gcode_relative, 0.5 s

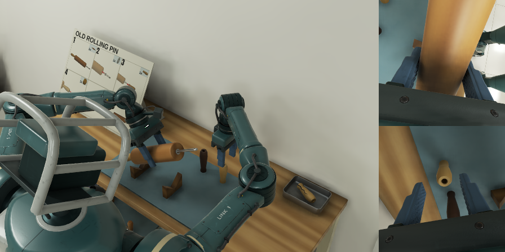R 592 -107 978, 1 2 -100, -99 17 -1, 49. L 463 59 1008, -9 -57 -82, -99 15 0, 54. Base. Camera -371 -533 1957, 67 39 -63, 50 -87 -1

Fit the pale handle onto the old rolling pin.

T1 G91 G1 X-0.8 Y6.9 Z-1.9 A-0.9 B0.3 C0.6 S48.8
T2 G91 G1 X0.0 Y0.0 Z0.0 A0.0 B0.0 C0.0 S43.7
